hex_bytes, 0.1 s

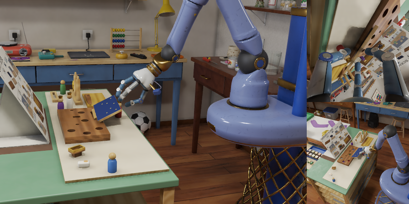R -100 423 1417, -70 70 -15, -67 -72 -19, 42, tips 0 -29 147, 25 14 147, -25 14 147. Base. Camera 521, 1 29 96, 100 -4 0

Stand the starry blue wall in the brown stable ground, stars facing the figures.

80380C821800800800B51800800800800800800800800800800800800
